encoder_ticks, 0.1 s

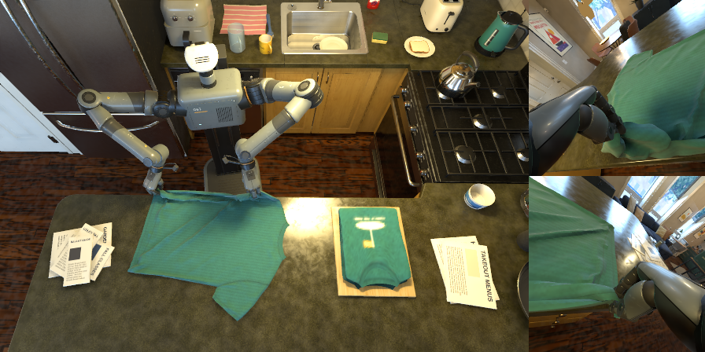R joints 11 110 -26 143 -128 70 -74, 369 -320 46, 0 0 -100, 75 -66 0, 0, tips 16 37 124, 24 52 124, 6 50 126, -14 43 56. L joints 120 71 -113 127 -113 63 -83, 480 118 141, 6 0 -100, -98 -17 -6, 0, tips 12 -49 119, 23 -35 118, 6 -64 127, -13 -48 119. Torso joints 691. Base. Camera 1079 116 1459, -45 5 -89, 14 99 -1
2172,3304,1754,3670,588,2849,1209,0,16,37,124,24,52,124,6,50,126,-14,43,56,3414,2851,764,3490,764,2761,1105,0,12,-49,119,23,-35,118,6,-64,127,-13,-48,119,691,0,0,2048

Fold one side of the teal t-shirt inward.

2172,3299,1754,3659,585,2839,1191,0,22,78,101,22,32,115,6,28,112,-13,42,56,3393,2820,772,3424,780,2730,1051,0,22,-76,103,22,-25,112,6,-45,118,-13,-48,118,691,0,0,2048
